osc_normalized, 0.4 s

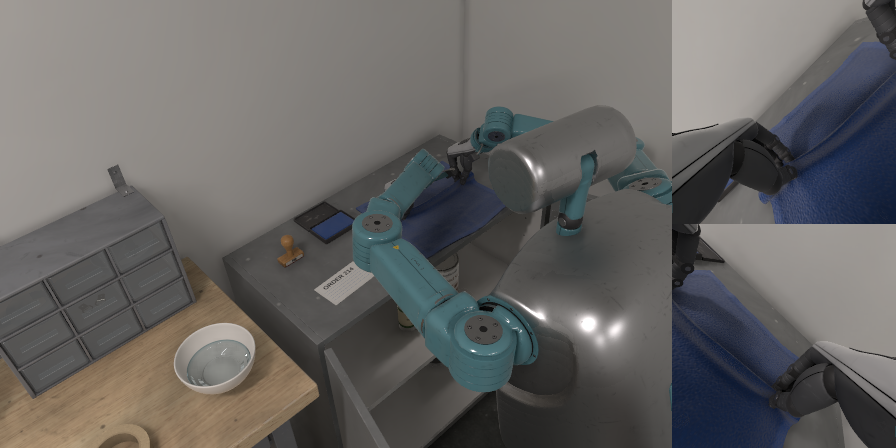R 653 -306 826, 0 0 -100, 100 -2 0, 0, tips 16 37 125, 22 51 126, 6 51 125. L 656 -87 824, 1 0 -100, -100 3 -1, 0, tips 17 -42 122, 22 -57 125, 4 -54 124. Camera -230 709 1735, 66 -44 -61, -63 -77 -12

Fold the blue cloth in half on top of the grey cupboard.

[0.182, 0.011, 0.395, -0.006, -0.072, 0.018, 1.00, 0.000, 0.000, 0.000, 0.000, 0.000, 0.000, 0.000, 0.000, 0.000, 0.166, 0.010, 0.404, -0.023, -0.122, 0.018, 1.00, 0.000, 0.000, 0.000, 0.000, 0.000, 0.000, 0.000, 0.000, 0.000]
